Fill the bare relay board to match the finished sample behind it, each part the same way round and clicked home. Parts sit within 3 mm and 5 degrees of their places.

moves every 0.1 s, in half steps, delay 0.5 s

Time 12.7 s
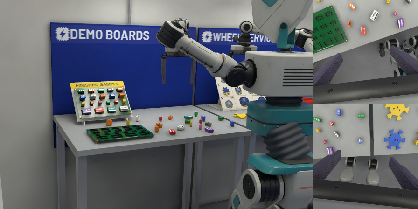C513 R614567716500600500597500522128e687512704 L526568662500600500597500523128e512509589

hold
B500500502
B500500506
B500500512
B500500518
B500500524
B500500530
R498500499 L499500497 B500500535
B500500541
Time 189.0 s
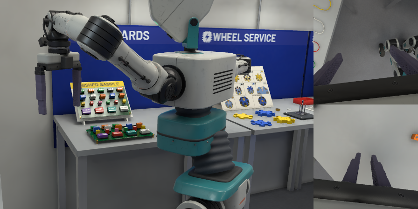C513 R541618702499600500531500595028e610546681 L425568520500600500554500584128e466509457

R567510520501516498500
R546516514501512498500
R527524508
R511536504500502500500
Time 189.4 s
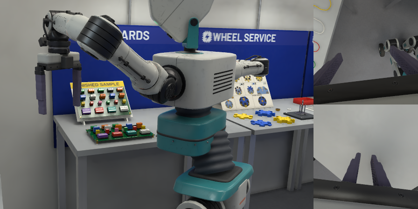C513 R562618708500600500548500588028e625546667 L425568520500600500554500584128e466509457

R504542501
R501536498
R500526500
R500512500
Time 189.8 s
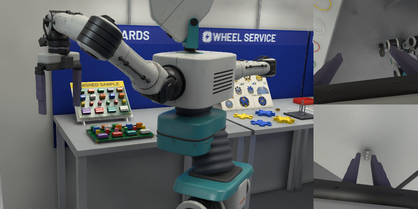C513 R573623711500600500556500583028e629545662 L425568520500600500554500584128e466509457

R500504500
hold
hold
R500500500500500500472
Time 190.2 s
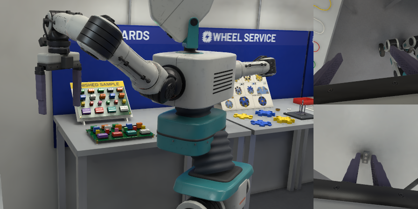C513 R573629711500600500556500583028e628545663 L425568520500600500554500584128e466509457

hold
hold
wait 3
R500496500
R500478500e504506495
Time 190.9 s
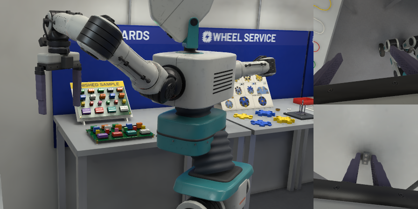C513 R573630711500600500556500583028e628545663 L425568520500600500554500584128e466509457

R498460499e505506493
R486452497500498500500e502504501
R471452493500492500500
R449460487500486500500
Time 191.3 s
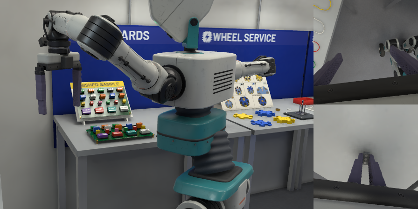C513 R573630711500600500556500583015e628545663 L425568520500600500554500584128e466509457

R428470481500482500500
R409482475498476499500
R395492472498470499500
R388496469500468500500
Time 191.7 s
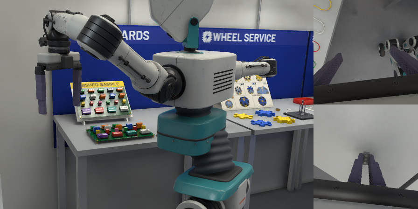C513 R571621711500600500555500584015e628545663 L425568519500600500554500584128e466509457

R384500468500470500500
R384500468499470502500
R385500470499470502500
R385500470501468503500
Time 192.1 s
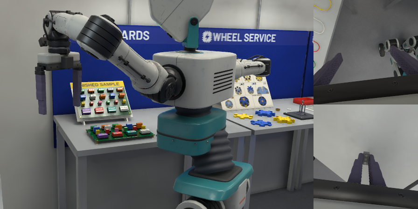C513 R554615706500600500541500591015e619545674 L425568520500600500554500584128e466509457

R383500470501468503500
R384500468499470502500e391500531
R384500468499470502500e388496523
R383500470501470503500
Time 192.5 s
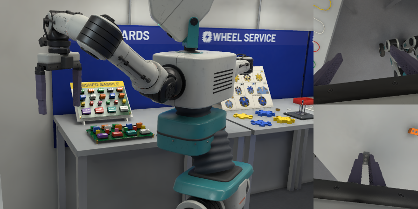C513 R526615699501600500515500599015e599546687 L425568520500600500554500584128e466509457

R385500470502470501500
R389500470499468502500
R398502471499470502500
R412510477501476503500
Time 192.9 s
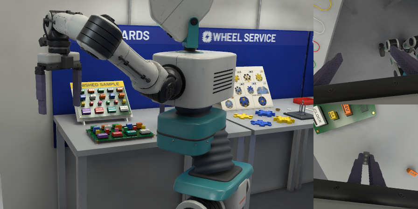C513 R500615692501600500491501600015e575546694 L425568520500600500554500584128e466509457

R432520482501480503500
R455536489501488503500
R474544494501494503500
R488530498e491508496
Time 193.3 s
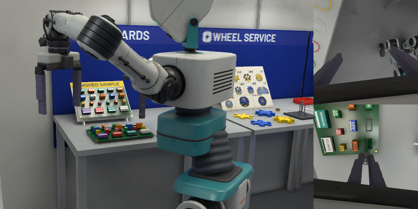C513 R476615685501600499469501595015e550547693 L425568520500600500554500584128e466509457

R497510501500498500500e498494499
Re500496500
hold
hold
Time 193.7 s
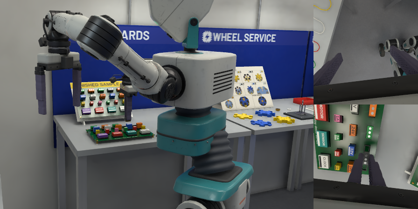C513 R465621682500600500459500591015e539550690 L425568520500600500554500584128e466509457

R500508500
R503514499
R503512497
R503508497
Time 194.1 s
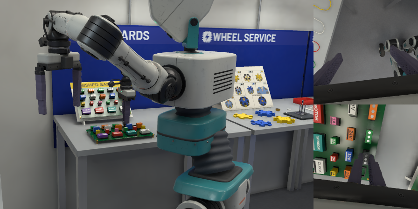C513 R464623682500600500458500591015e539550690 L425568519500600500554500584128e466509457

R502506501
R500508504
R501516503
R504524500
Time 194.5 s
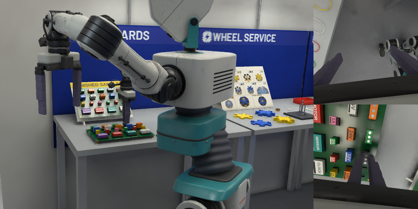C513 R464625682500600500458500591015e539551690 L425568520500600500554500584128e466509457

R505528498
R507530498
R504522500
R504512500
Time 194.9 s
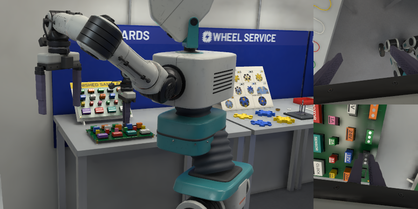C513 R464626682500600500458500591015e539551690 L425568519500600500554500584128e466509457

R502504501
R500496500
R500494500
hold
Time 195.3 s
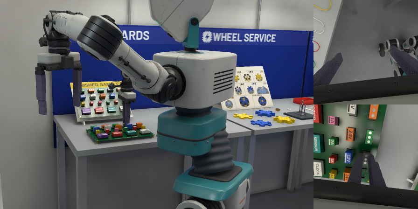C513 R464626682500600501458499591015e539552690 L425568519500600500554500584128e466509457

hold
R500494500500502500513
hold
hold
hold
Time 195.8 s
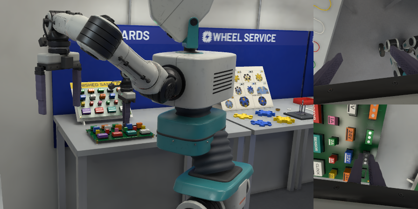C513 R464626682500600500458500591015e539552690 L425568520500600500554500584128e466509457

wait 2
R500490500
R500470500
R505462504500498500500
R514470514500494500500
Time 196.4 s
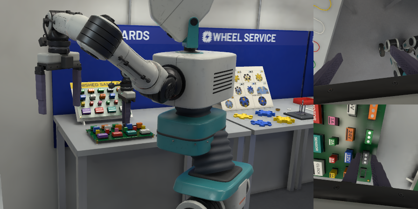C513 R464625682500600500459500591028e539551690 L425568520500600500554500584128e466509457

R528484528498488499500
R543494543498484499500e542488514
R557498557500478500500
R570498568500472500500
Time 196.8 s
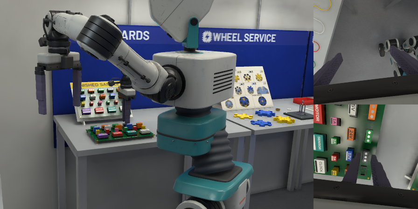C513 R465620683500600500458500591028e540549690 L425568520500600500554500584128e466509457

R578500575500470500500
R581502579500468500500
R580502581501468498500
R582500581501468498500
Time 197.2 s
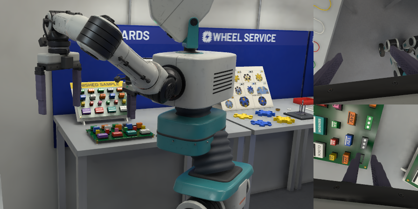C513 R474618692500600500447500585028e549547693 L425568520500600500554500584128e466509457

R582500581500468500500
R582500581500468500500e553494497
R579500578501468498500e545490496
R576500575502468501500
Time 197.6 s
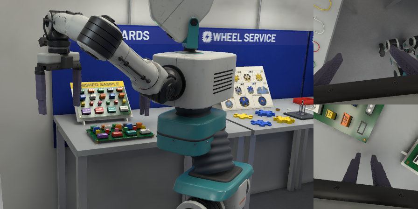C513 R493618711500600500427500568028e565548695 L425568520500600500554500584128e466509457

R566502567500472500500
R556506556501478498500
R539514539503484499500
R525520525502490501500
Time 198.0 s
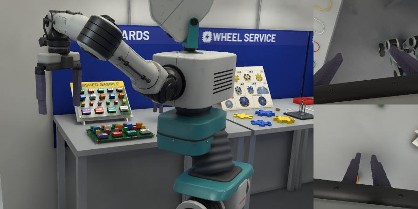C513 R511618728500600500412500548028e577547694 L425568520500600500554500584128e466509457

R512530513500494500500
R505542504
R500542500
R500532500
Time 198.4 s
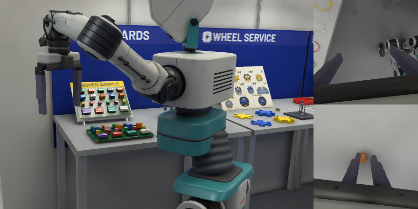C513 R522620739500600500406500534028e581547693 L425568520500600500554500584128e466509457

R500518500
R500508500
hold
hold
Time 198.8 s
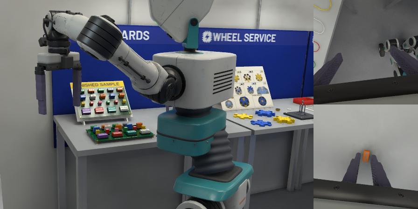C513 R523627740500600499406500533028e581549693 L425568520500600500554500584128e466509457

R500500500500500500472
hold
hold
hold
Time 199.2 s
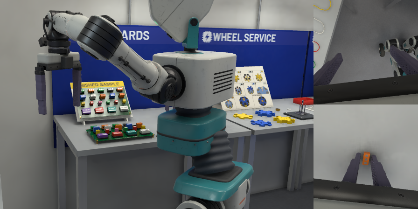C513 R523630740500600500406500533028e581550693 L425568520500600500554500584128e466509457

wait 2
R500496500
R500478500
R498460499
R491452490500504500500
R482454480500510500500
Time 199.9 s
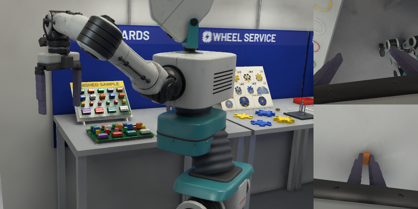C513 R523630740500600500406500533015e581550693 L425568520500600500554500584128e466509457

R467460464500516500500
R454470448500522500500e488488504
R441480432500530500500e478490507
R432490422498536499500e467494507
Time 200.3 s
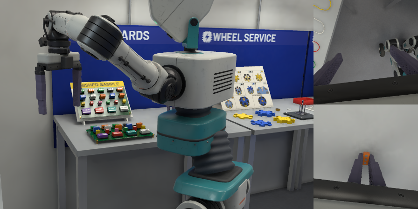C513 R523623739500600500406500534015e582549693 L425568520500600500554500584128e466509457

R425496417498536499500
R424498415500536500500
R425500413500538500500
R426502415497538501500
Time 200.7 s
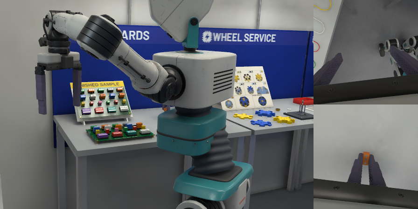C513 R513616728500600501413499549015e580546693 L425568520500600500554500584128e466509457

R427502418497538501500e440498500
R432502422500536500500e439494498
R444508435500530500500
R455520450499524502500
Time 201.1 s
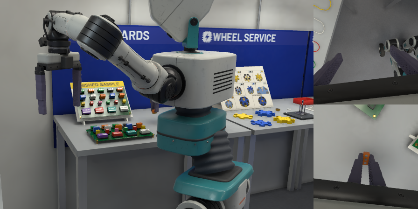C513 R494615707500600501433500574015e570547695 L425568520500600500554500584128e466509457

R469536469499516502500
R482546480500508500500
R493532491
hold
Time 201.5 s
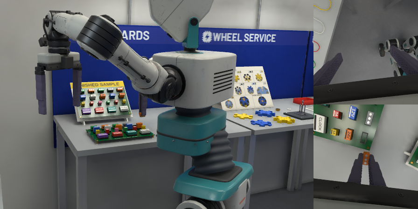C513 R482616693501600501451500587015e556546694 L425568519500600500554500584128e466509457

R500498500499500502500
hold
R500502500
R500508500
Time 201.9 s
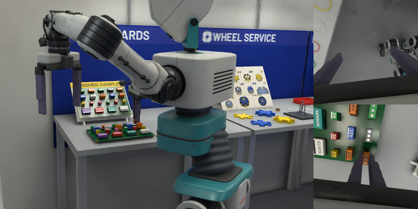C513 R477624688501600500458500591015e551550693 L425568520500600500554500584128e466509457

R500512500
R501510498
R503506497
R502506501
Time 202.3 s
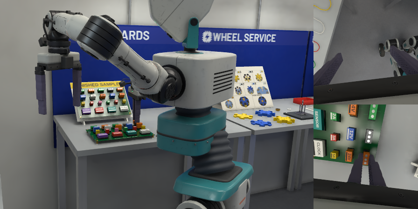C513 R477624688500600500458500591015e552550693 L425568520500600500554500584128e466509457

R501508503
R502514501
R505522498
R505528498
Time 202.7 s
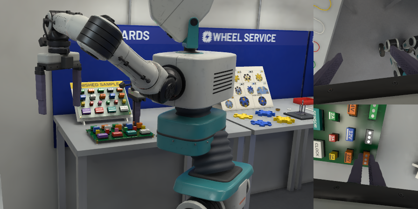C513 R477626688499600501458499591015e552551693 L425568520500600500554500584128e466509457

R507528498
R504520500
R503510499
R502502501
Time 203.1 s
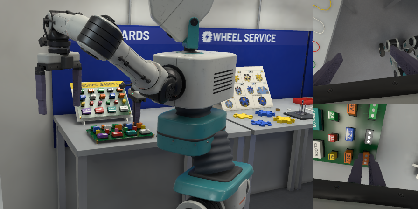C513 R477626688499600501458499591015e552551693 L425568519500600500554500584128e466509457

R500494500
hold
hold
hold
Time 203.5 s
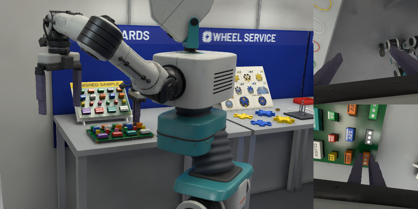C513 R477626688499600501458499591015e552551693 L425568519500600500554500584128e466509457

hold
R500492500498500499518
hold
hold
hold
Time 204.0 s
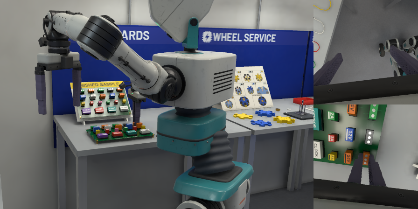C513 R477626688500600500458500591015e552551693 L425568520500600500554500584128e466509457

hold
hold
R500492500501500498500
R500472500
R501446496e502474501 Le500500500
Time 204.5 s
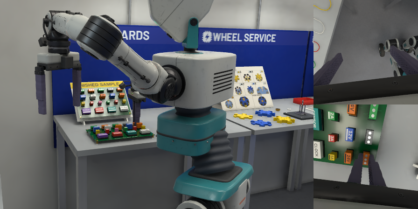C513 R477626688499600500458500591027e552551693 L425568520500600500554500584128e466509457

R504424495e507468503
R508414486e508466501
R512416475e506466500
R513430473
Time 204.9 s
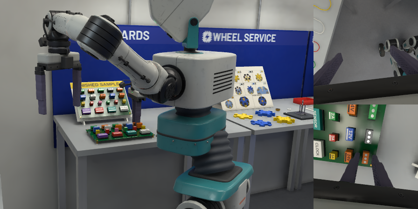C513 R477623688500600500458500591033e551550693 L425568520500600500554500584128e466509457

R511454476
R508476484
hold
hold
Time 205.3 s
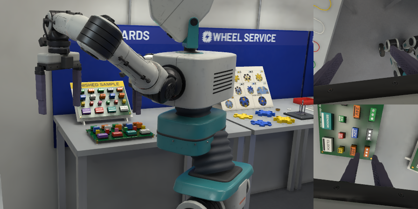C513 R478605685500600500458500591033e553542693 L425568520500600500554500584128e466509457

hold
hold
hold
hold
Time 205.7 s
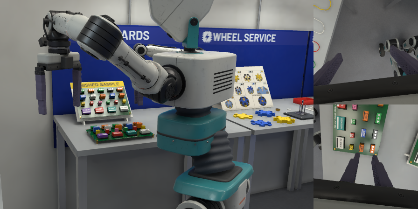C513 R480598681500600500458500591033e553540693 L425568520500600500554500584128e466509457

hold
hold
hold
hold
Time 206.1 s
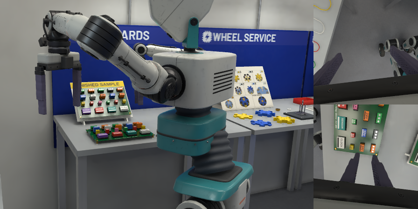C513 R480598681500600500458500591033e553540693 L425568520500600500554500584128e466509457

hold
hold
hold
hold
